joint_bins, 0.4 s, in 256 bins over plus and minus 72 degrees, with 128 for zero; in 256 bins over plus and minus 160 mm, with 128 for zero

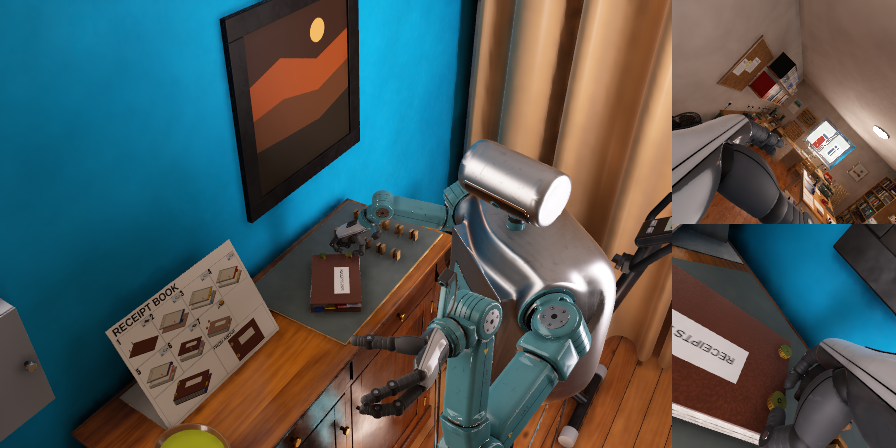R joints -31 31 42 120 36 -69 15, 271 -535 52, 0 0 -100, 88 -48 0, 15, tips 18 26 106, 17 68 108, 6 44 74. L joints 65 32 1 128 -1 -105 102, 465 408 611, 99 -11 0, -11 -99 0, 96, tips 15 12 123, 21 -106 124, 4 -106 125. Torso joints 514. Base. Camera 621 1024 1339, -16 -79 -59, -97 22 -3

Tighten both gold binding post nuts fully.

128 127 127 126 127 130 127 41 128 128 128 128 128 128 128 128 128 128 128 128 128 128 128 128 255 128 128 128 128 128 128 128 128 128 128 128 128 128
